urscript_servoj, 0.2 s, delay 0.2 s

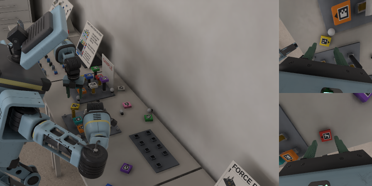R joints 97 62 -79 135 79 -92 80, 358 -250 59, 0 0 -100, -14 -99 0, 57. L joints 129 40 -110 126 -89 75 143, 394 155 82, 0 0 -100, 86 -51 0, 58. Torso joints 410. Base. Camera -59 -1319 1114, 43 72 -55, 88 -48 6
servoj([1.6856, 1.0860, -1.3872, 2.3571, 1.3710, -1.5991, 1.3989]) # right
rq_move(122) # right
servoj([2.2458, 0.7059, -1.9184, 2.1925, -1.5571, 1.3087, 2.4873]) # left
rq_move(122) # left
set_torso([0.410])
set_base([0.000, 0.000, 0.0000])

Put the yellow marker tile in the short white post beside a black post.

servoj([1.6934, 1.0871, -1.3817, 2.3611, 1.3783, -1.6046, 1.4012]) # right
servoj([2.2297, 0.6939, -1.9637, 2.1882, -1.6047, 1.2676, 2.5007]) # left
set_torso([0.407])
